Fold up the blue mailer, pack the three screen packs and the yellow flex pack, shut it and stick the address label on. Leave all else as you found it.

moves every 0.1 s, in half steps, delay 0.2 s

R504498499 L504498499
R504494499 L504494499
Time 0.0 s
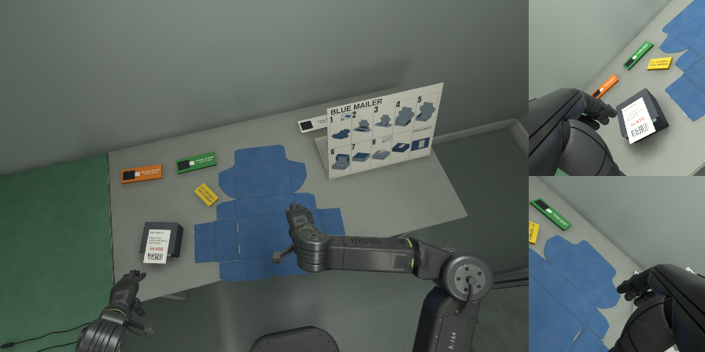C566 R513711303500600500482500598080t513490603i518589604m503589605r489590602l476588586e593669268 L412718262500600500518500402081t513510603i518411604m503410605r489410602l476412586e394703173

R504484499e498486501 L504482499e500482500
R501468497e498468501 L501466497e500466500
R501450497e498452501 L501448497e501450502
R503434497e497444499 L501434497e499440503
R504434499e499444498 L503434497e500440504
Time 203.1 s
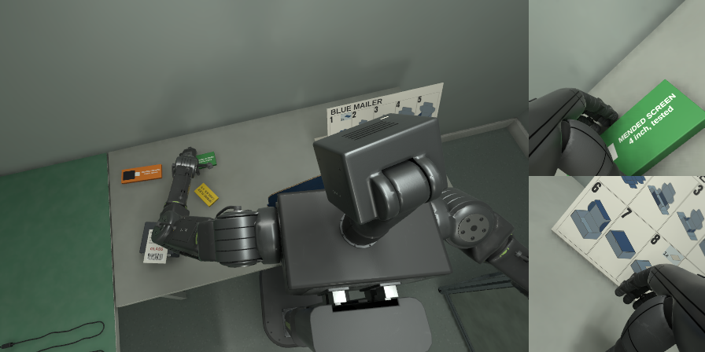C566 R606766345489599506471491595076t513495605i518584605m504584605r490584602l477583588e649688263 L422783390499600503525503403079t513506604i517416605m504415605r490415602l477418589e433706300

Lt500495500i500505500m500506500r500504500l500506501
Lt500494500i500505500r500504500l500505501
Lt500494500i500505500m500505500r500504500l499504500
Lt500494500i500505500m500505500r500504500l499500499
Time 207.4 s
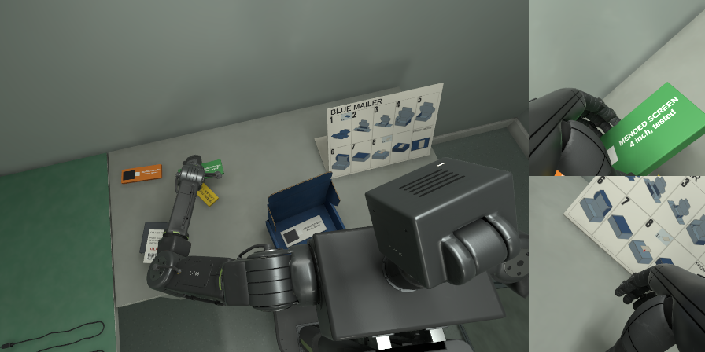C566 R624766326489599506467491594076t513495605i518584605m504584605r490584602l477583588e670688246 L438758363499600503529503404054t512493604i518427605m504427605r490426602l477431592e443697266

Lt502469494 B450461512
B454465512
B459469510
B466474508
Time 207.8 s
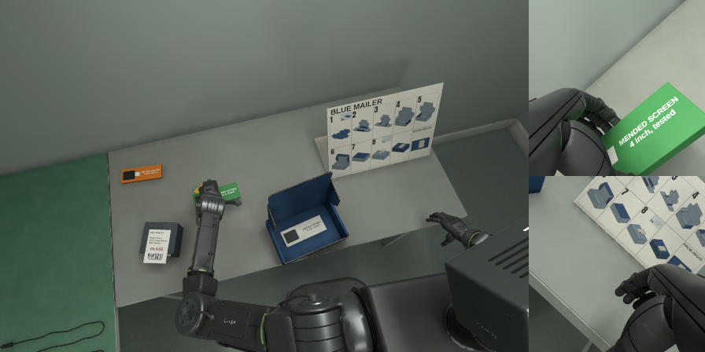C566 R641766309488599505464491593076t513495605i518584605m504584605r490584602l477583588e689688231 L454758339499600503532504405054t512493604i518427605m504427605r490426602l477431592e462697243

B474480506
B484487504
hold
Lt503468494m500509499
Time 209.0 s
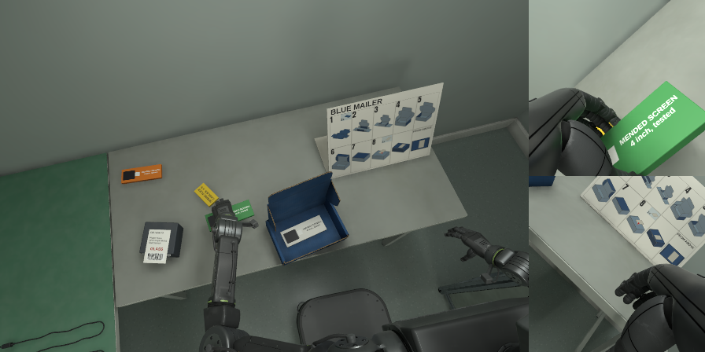C566 R650766300489599505462491592076t513495605i518584605m504584605r490584602l477583588e700688223 L462758327499600503534503406054t513493605i518427605m503427605r490427602l477431592e473697231

hold
hold
L519496445
L537494393503498501500
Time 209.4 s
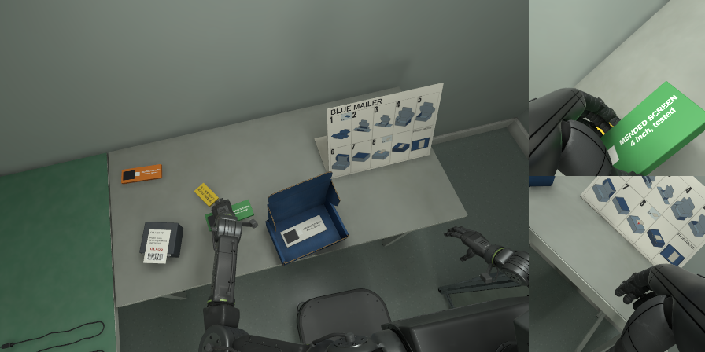C566 R650766300489599505462491592076t513495605i518584605m504584605r490584602l477583588e700688223 L462758327499600503534503406054t513493605i518427605m503427605r490427602l477431592e473697231

L553492352
L565492340503498501500
L594494359504496500500
L621498389505496502500
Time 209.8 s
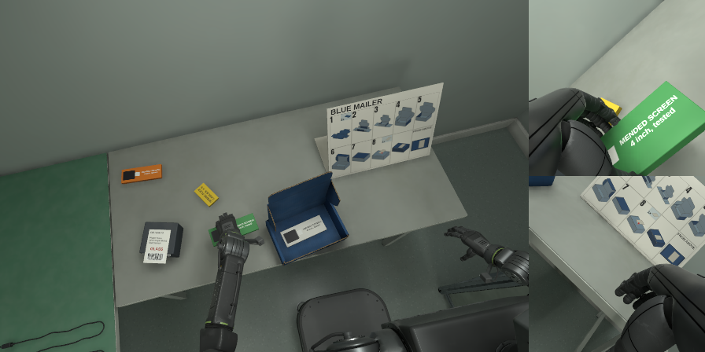C566 R650766300489599505462491592076t513495605i518584605m504584605r490584602l477583588e700688223 L469757308498600505535505407054t513493605i518427605m503427605r490427602l477431592e470691213

L643498428507494501500
L655498462508494503500
L663496497508494503500
L665496525505494502500
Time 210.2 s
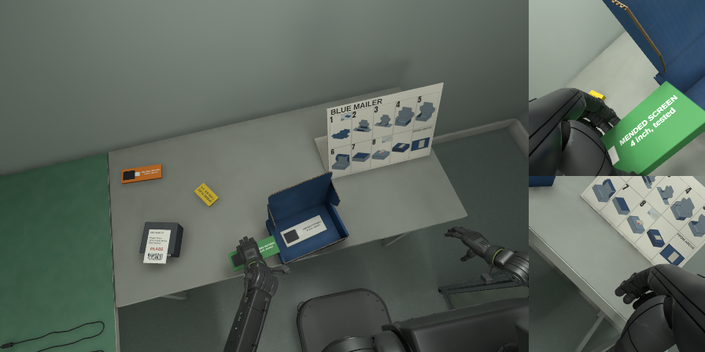C566 R650766300489599505462491592076t513495605i518584605m504584605r490584602l477583588e700688223 L490757293496600508537509408054t514493605i518427605m503427605r490427602l477431592e479697198

L662496545505496502500e614606547
L653500564502496499500e613598571
L622508595497498497500e599584607
L589522621491500493500t500469493r501505501e582568635
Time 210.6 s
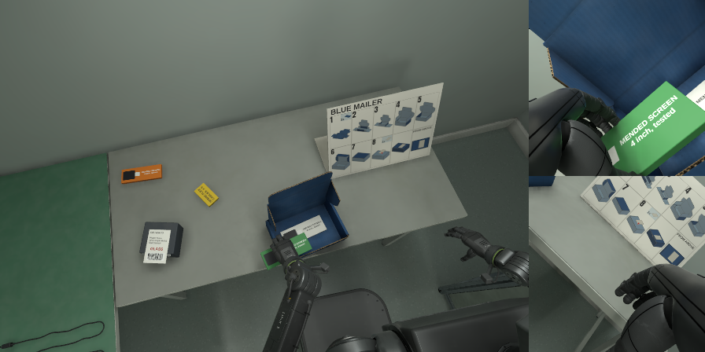C566 R650766300489599505462491592076t513495605i518584605m504584605r490584602l477583588e700688223 L516757299494599511540512409054t514493605i518427605m503427605r490427602l477431592e498714203

L551556611488502492500e556544620
L521588580488502492500e539524586
L503594540e522510545
L497580514497500497500r500504500
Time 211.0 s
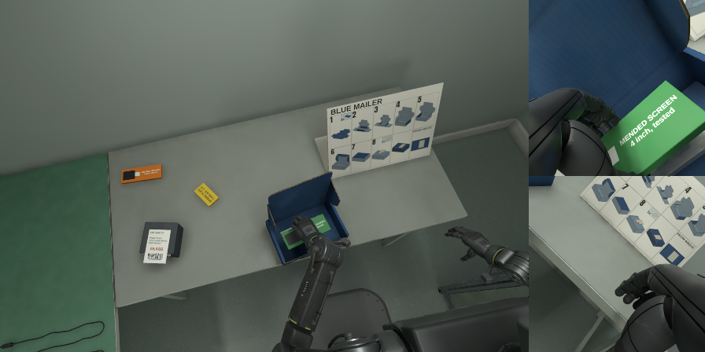C566 R650766301489599505462491592076t513495605i518584605m504584605r490584602l477583588e700688223 L528765316497600505541506409054t513493605i518427605m504427605r490427603l477431592e509723222

L494564500
L495554498
L495538498
hold
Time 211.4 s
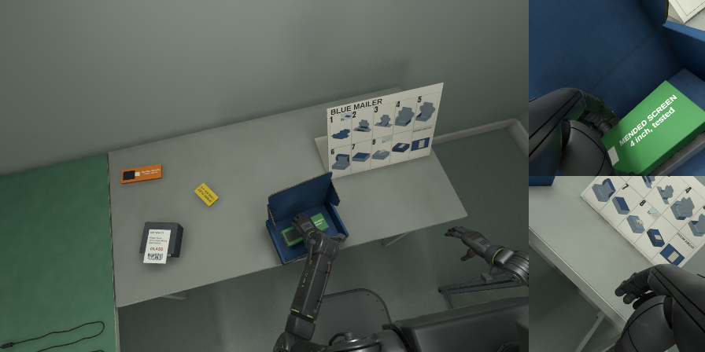C566 R650766300489599505462491592076t513495605i518584605m504584605r490584602l477583588e700688223 L528777318498600503541503409054t513493604i518427605m504427605r490427603l477431592e512724225

hold
hold
hold
L499502498t500484499i500509500m500505500r500502500
Lt500501500i500501500m500501500r500501500
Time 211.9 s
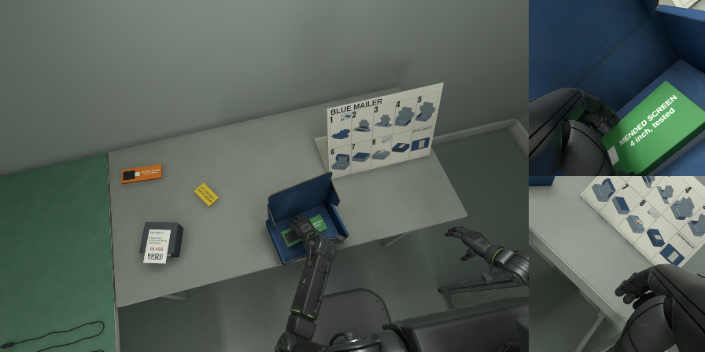C566 R650766300488599505462491592076t513495605i518584605m504584605r490584602l477583588e700688223 L527780318498600503541504409054t513493604i518427605m503427605r490426603l477431592e512724225

Li500499500m500499500r500499500l500499500
Lt500501500i500498500m500498500r500498500l500498500
Lt500501500i500498500m500497500r500497500l500497500
Lt500502500i500498500m500497500r500497500l500496500
Lt500509500i500493500m500492500r500492500l500493499
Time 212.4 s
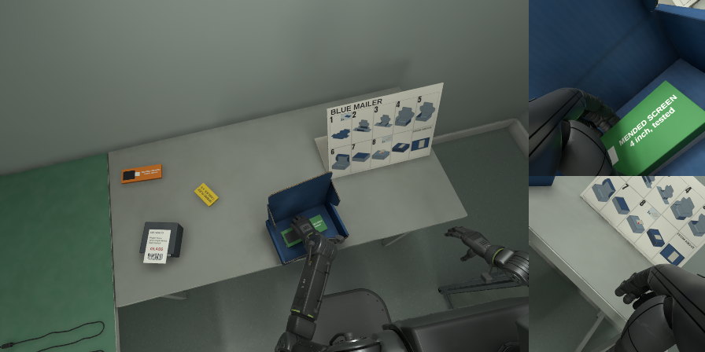C566 R650766300489599505462491592076t513495605i518584605m504584605r490584602l477583588e700688223 L527780318498600503541504409060t513497604i518424605m503424605r490424603l477428592e512724225

Lt500512500i500491501m500488500r500489500l500490497
Lt500509500m500491500l500492497
Li500496500m500497500r500495499l500493497
Lr500500499
Lt500499500
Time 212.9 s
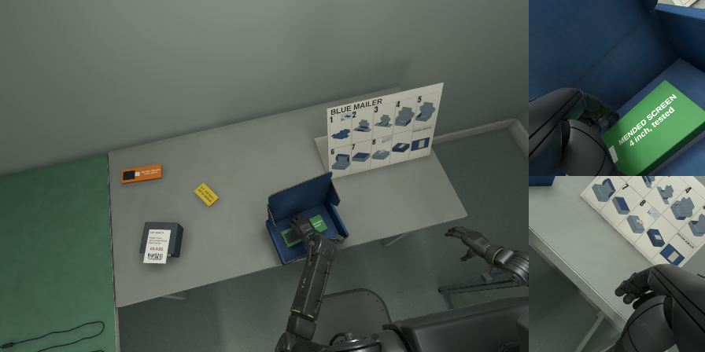C566 R650766300489599505462491592076t513495605i518584605m504584605r490584602l477583588e700688223 L527780318498600503541504409081t513508604i518415606m503413606r490413603l477418589e512724225

hold
hold
L500470494500502500500
L500420489500506500500
L494386464504512500500
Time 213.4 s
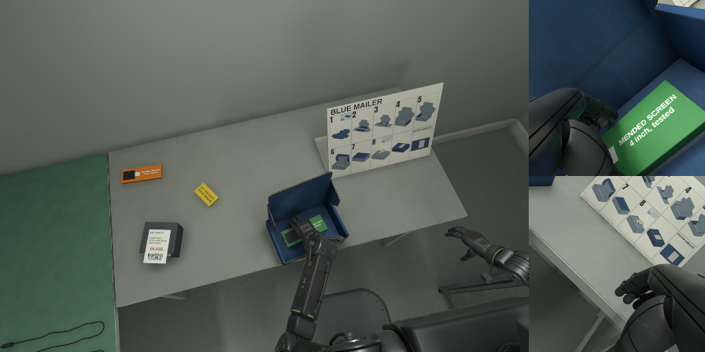C566 R650766300489599505462491592076t513495605i518584605m504584605r490584602l477583588e700688223 L527779318498600503541504409080t513507604i518414605m503414606r490414602l477415587e512724225

L485384431512514502500e437468422
L462410401516512502500e422450391
L432442389515508500500
L401468397510502498500
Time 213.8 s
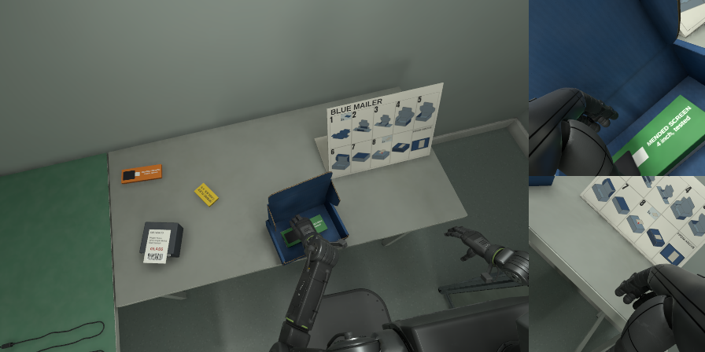C566 R650766301488599505462491592076t513495605i518584605m504584605r490584602l477583588e700688223 L525762310498600508535509407080t513507604i518414605m503414606r490414602l477415587e503720214

L372486418504496499500
L353494445497492499500
L342496471493492499500e404402476
L336494494493494499500e403404506
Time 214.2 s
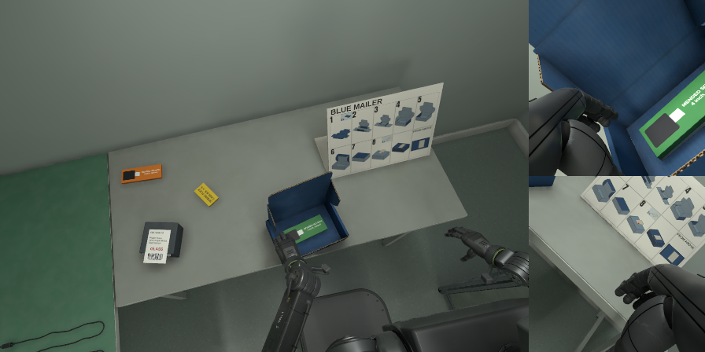C566 R650766300488599505462491592076t513495605i518584605m504584605r490584602l477583588e700688223 L507758295499599512536512407080t513507604i518414605m503414606r490414602l477415587e488706198

L334494517491496499500
L335492529492498501500
L334490536492500501500
L334490536492500501500
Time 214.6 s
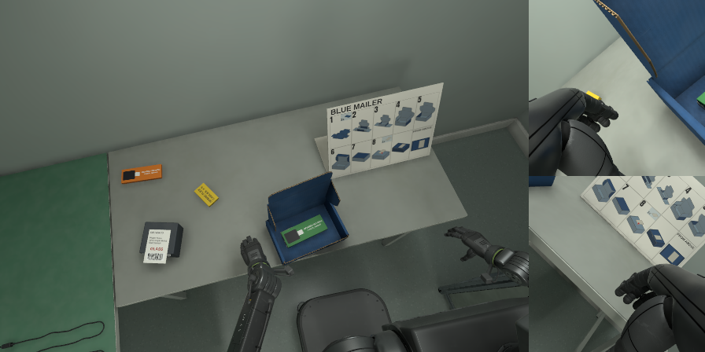C566 R650766300489599505462491592076t513495605i518584605m504584605r490584602l477583588e700688223 L480758296500600507538507408080t513507604i518414605m503414606r490414602l477415587e473691202

L332488537492500501500
L331486535494500500500
L331486535494498500500
L360486528
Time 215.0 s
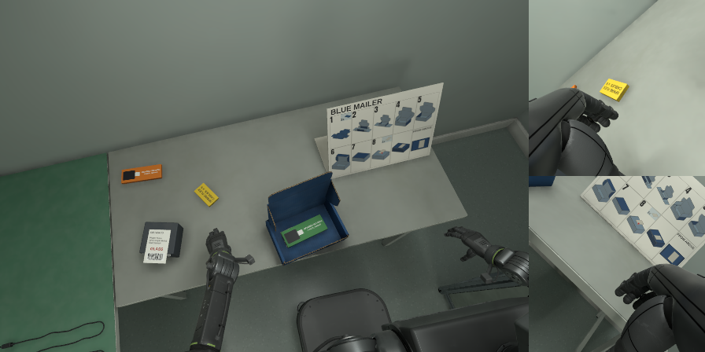C566 R650766300489599505462491592076t513495605i518584605m504584605r490584602l477583588e700688223 L449757303500600502537501407080t513507604i518414605m503414606r490414602l477415587e464679213

L412490518498498501500
L462494507
hold
hold
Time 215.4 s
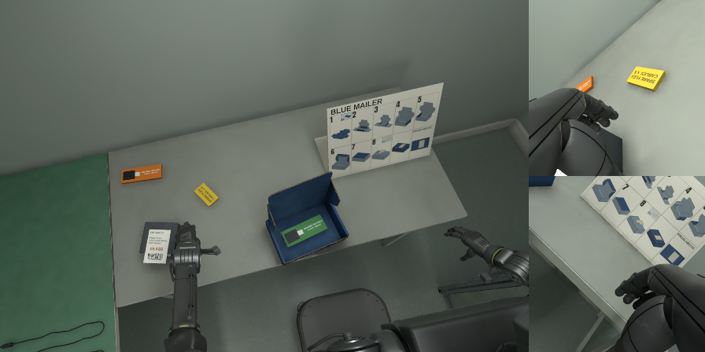C566 R650766301489599505462491592076t513495605i518584605m504584605r490584602l477583588e700688223 L435755306501600500538500407080t513507604i518414605m503414606r490414602l477415587e462677220

hold
hold
B502505498
B507512495
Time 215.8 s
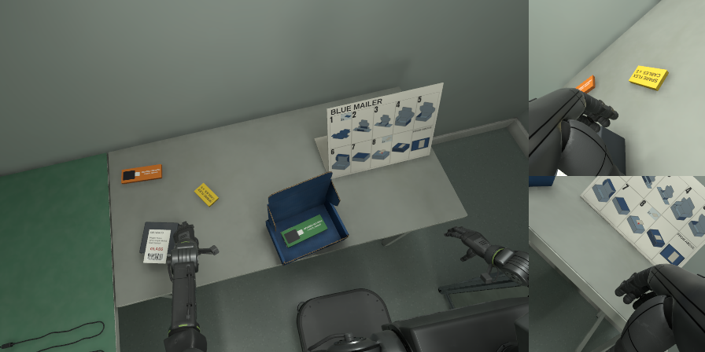C566 R650766300489599505462491592076t513495605i518584605m504584605r490584602l477583588e700688223 L435755306500600500538500407080t513507604i518414605m503414606r490414602l477415587e462678220

L498502501 B512521492
B516530489
B520538486
B524545483
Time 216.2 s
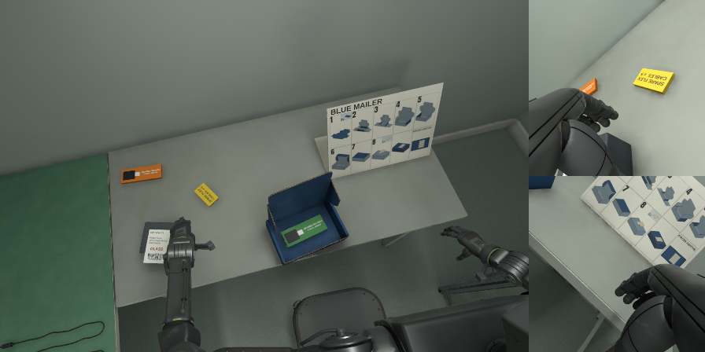C566 R643766302488599505464491593076t513495605i518584605m504584605r490584602l477583588e691688224 L429755312500600500536501407080t513507604i518414605m503414606r490414602l477415587e453678226

B527550481
B530554479
B532558478
B533560477
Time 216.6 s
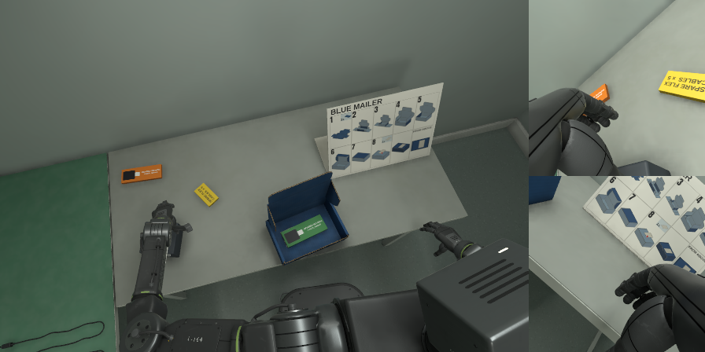C566 R625766306489599506469491595076t513495605i518584605m504584605r490584602l477583588e669688226 L411755328500600500530500405080t513507604i518414605m503414606r490414602l477415587e431678241

B533561477
B533560477
B532558478
B530554479
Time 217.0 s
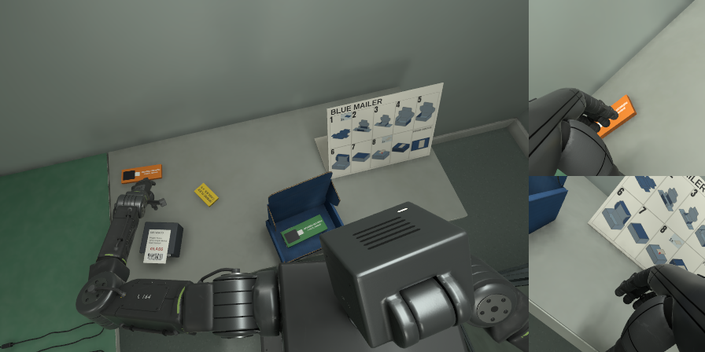C566 R599766314490599507476491597076t513495605i518584605m504584605r490584602l477583588e641688230 L388756353500600500523500403080t513507604i518414605m503414606r490414602l477415587e405678262

B527549481
B524544484
B520537486
B516529489
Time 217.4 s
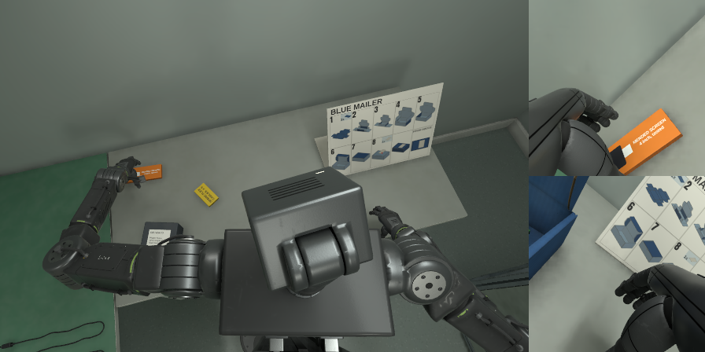C566 R584766321490599507481491598076t513495605i518584605m504584605r490584602l477583588e618688235 L375756370500600500518500402080t513507604i518414605m503414606r490414602l477415587e384678280

B511521492
B506513495
hold
hold
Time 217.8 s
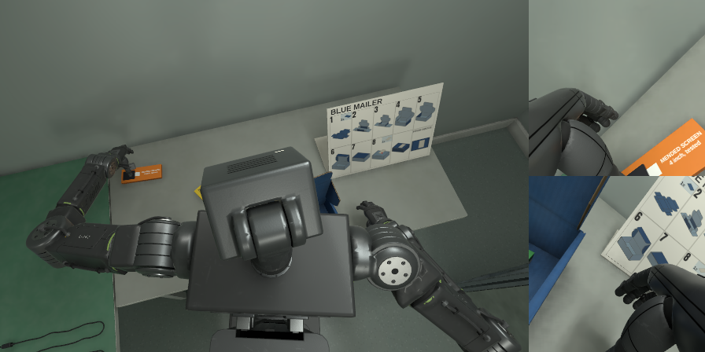C566 R576766324490599507484491598076t513495605i518584605m504584605r490584602l477583588e608688237 L368756378500600500516500401080t513507604i518414605m503414606r490414602l477415587e375678288

hold
hold
hold
hold
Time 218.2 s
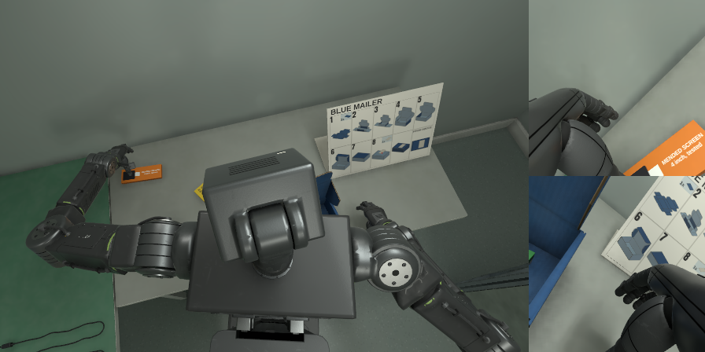C566 R577766323490599508484491598076t513495605i518584605m504584605r490584602l477583588e608688237 L369755378500600500516500401080t513507604i518414605m503414606r490414602l477415587e375678289

hold
hold
hold
L503536501
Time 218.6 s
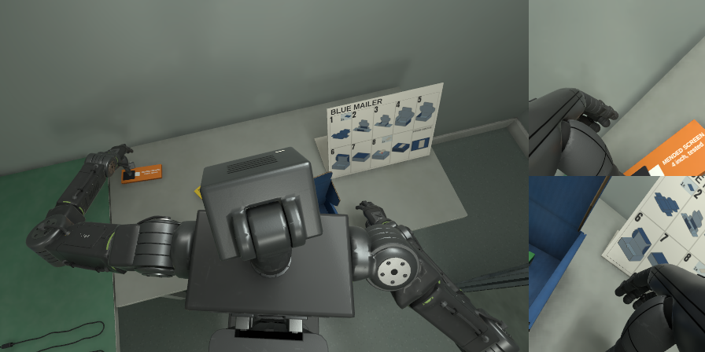C566 R576766324490599507484491598076t513495605i518584605m504584605r490584602l477583588e608688237 L368755378500600500516500401080t513507604i518414605m503414606r490414602l477415587e375678289

L501576504503500501500
L504608505
L505614507503502501500
L504598505
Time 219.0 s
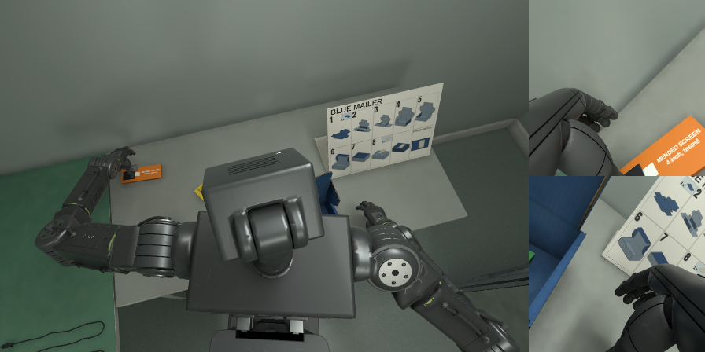C566 R576766324490599507484491598076t513495605i518584605m504584605r490584602l477583588e608688237 L368765379500600501516501401080t513507604i518414605m503414606r490414602l477415587e379685290

L503576501
L502558499
L501548497
L499532498
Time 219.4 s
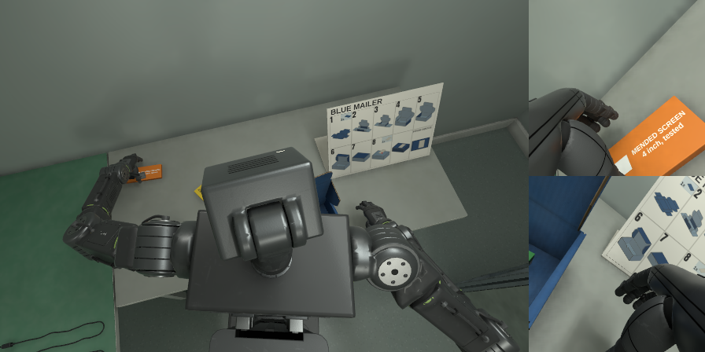C566 R577766324490599507484491598076t513495605i518584605m504584605r490584602l477583588e608688237 L369780379500600501514501401080t513507604i518414605m503414606r490414602l477415587e386695295

hold
hold
hold
hold
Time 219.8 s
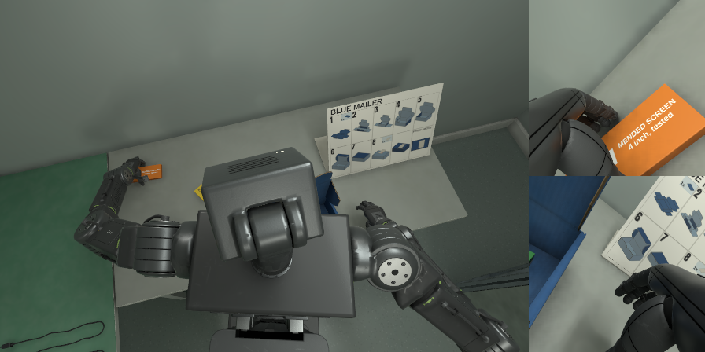C566 R576766324490599507484491598076t513495605i518584605m504584605r490584602l477583588e608688237 L369783379500600501515501401080t513507604i518414605m503414606r490414602l477415587e389697297

Lt500496500i500501500m500502499r500503500l500502501
Lt500494500i500503500m500504499r500506500l500503502
Lt500494500i500503500m500504500
Lt499494500i500504500m500506500r500506500l500503502
Lt499494500i500504500m500506500r500506500l500505502
Lt500493500i500504500m500505500r500506500
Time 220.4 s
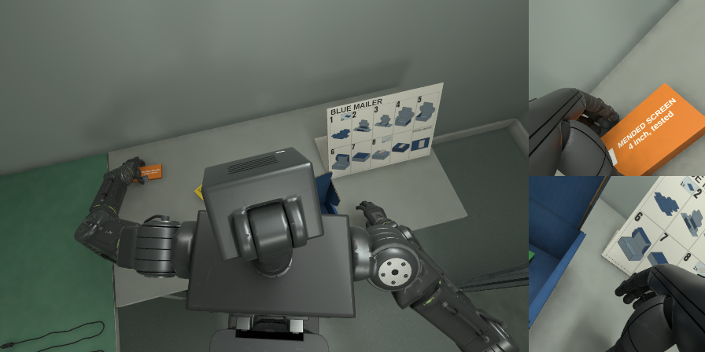C566 R577766324490599507484491598076t513495605i518584605m504584605r490584602l477583588e608688237 L369783379500600501515501401070t513501604i518418606m503418605r490419602l477419589e389697297

Lt500494500i500504500m500505500r500506500
Lt500494500i500504500m500505500r500505500l500506501
Lt500499500i500504500m500505500r499500500l500507501
Li500504500m500499500l500506500
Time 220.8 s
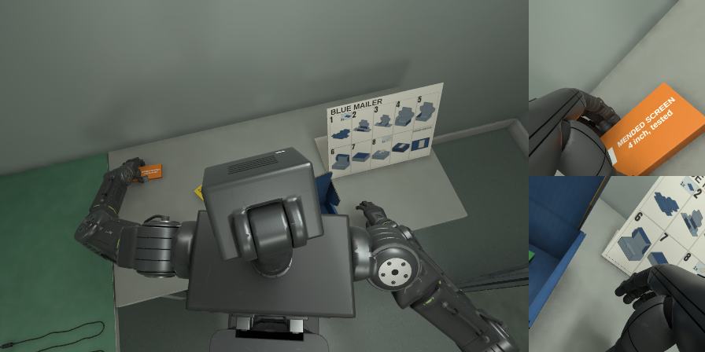C566 R576766324490599507484491598076t513495605i518584605m504584605r490584602l477583588e608688237 L369783379500600501515501401059t513495604i518423606m503424605r490425602l477423591e389697297

Li500504500m500499500r500499500l500505500
Lt500494500i500501500m500502500r500501500l500499500
Lt500482499i500507500m500506500r500503500
Lt502471496i500513500m500509499r500504500
Lt502468494i499516499m500509499r500505500
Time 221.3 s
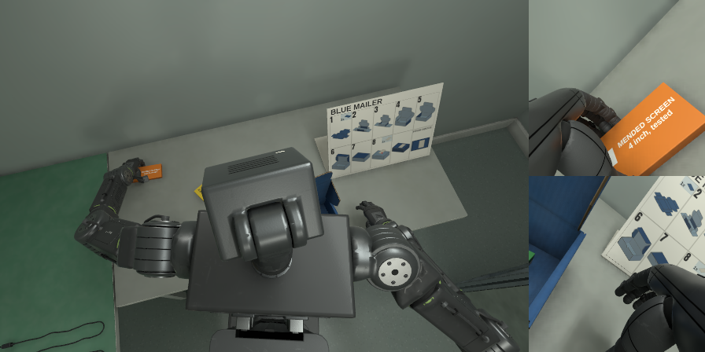C566 R577766324490599507484491598076t513495605i518584605m504584605r490584602l477583588e608688237 L369783379500600501515501401056t513494604i518425605m503426605r489426602l477429592e389697297

L502486499t502469494i499517499m500511499l500501500
L502462499i500518499l500502500
L499430498t501470494r501505500
L499402498
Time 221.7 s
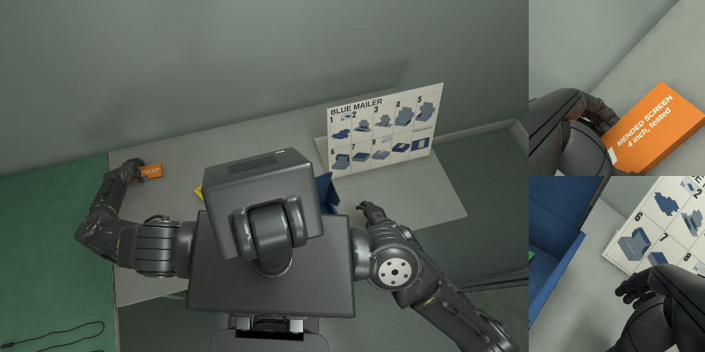C566 R576766324490599507484491598076t513495605i518584605m504584605r490584602l477583588e608688237 L369781379500600501515501401054t514492605i517426606m503426605r489426602l477430592e387696296

L501378497
L504364499
L504380499
L504422500
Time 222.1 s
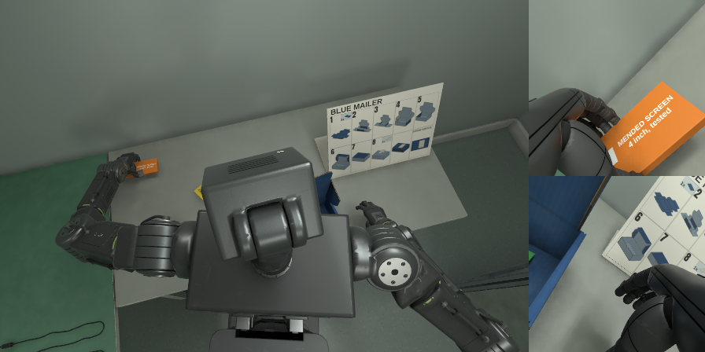C566 R576766324490599507484491598076t513495605i518584605m504584605r490584602l477583588e608688237 L368767379499600502515502401054t514492605i518426606m503426605r490427602l477431592e379685290

hold
Lt500469493
hold
hold
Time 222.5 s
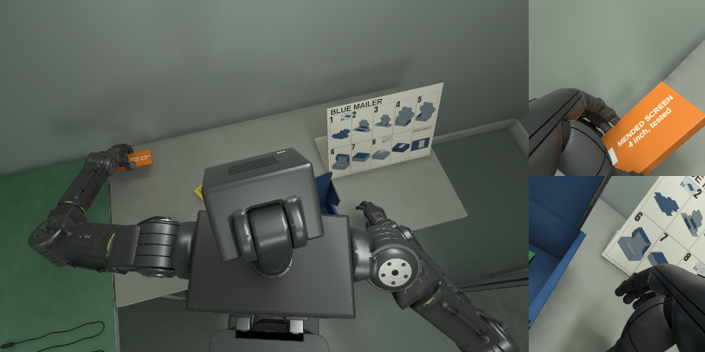C566 R577766324490599507484491598076t513495605i518584605m504584605r490584602l477583588e608688237 L369755379500600501515502401054t514492605i518426606m503426605r490427602l477431592e376678289

hold
B498495502
B493487505
L505494496 B489478508
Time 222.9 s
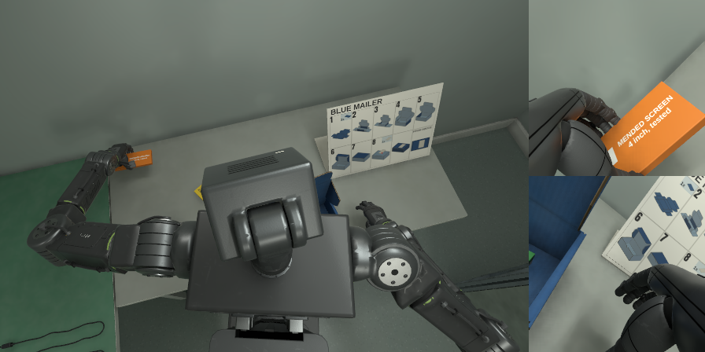C566 R577766324490599507483491598076t513495605i518584605m504584605r490584602l477583588e609688237 L369755379500600501515501401054t514492605i518426606m503426605r490427602l477431592e376678288

B484470511
B480461515
B477454518
B475449520
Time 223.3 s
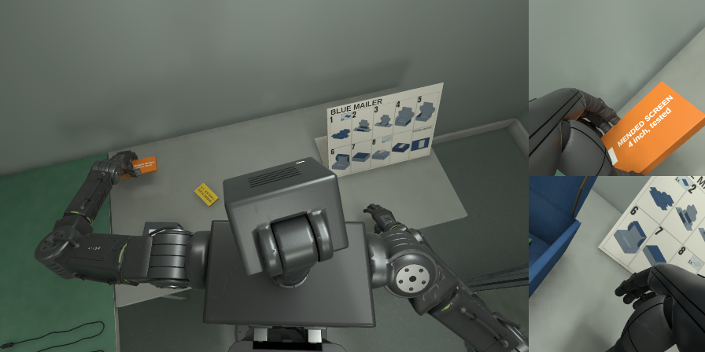C566 R587766319490599507480491598076t513495605i518584605m504584605r490584602l477583588e622688234 L377755368500600501518501402054t514492605i518426606m503426605r490427602l477431592e387678277

B472444521
B470440522
B470438523
Lt499469493m501511498 B470438524
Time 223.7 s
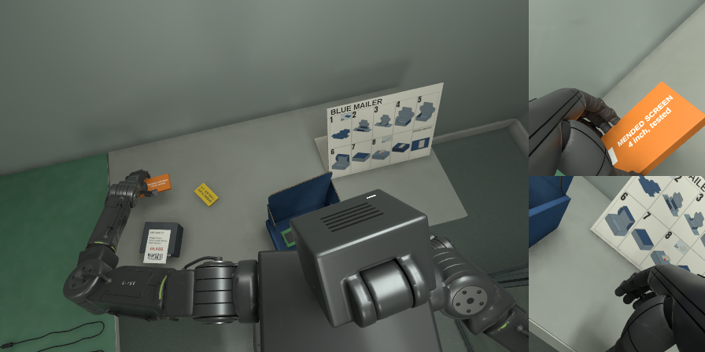C566 R609766311489599506473491596076t513495605i518584605m504584605r490584602l477583588e646688229 L397754345500600501525501403054t514492605i518426606m503426605r490427602l477431592e409678258

B470439524
L500500500 B471442522
B473446521
B475450519
